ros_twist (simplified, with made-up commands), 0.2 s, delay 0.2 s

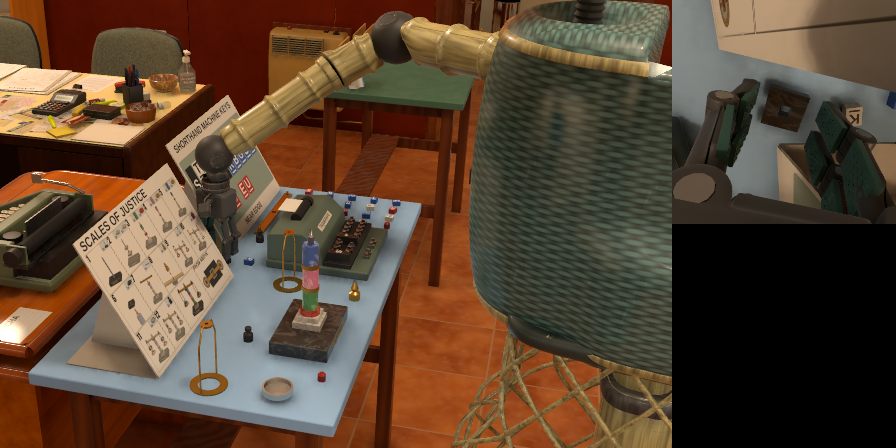R 848 -230 46, -1 -1 -100, 99 -14 -1, 54. Base. Camera -141 1404 997, 35 -83 -42, -92 -40 3

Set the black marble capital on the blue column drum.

twist: {linear: {x: 0.001, y: -0.002, z: -0.051}, angular: {x: 0.00, y: 0.00, z: 0.00}}
gripper: {position: 0.054}
cmd_vel: {linear: {x: 0.000, y: 0.000}, angular: {z: 0.00}}
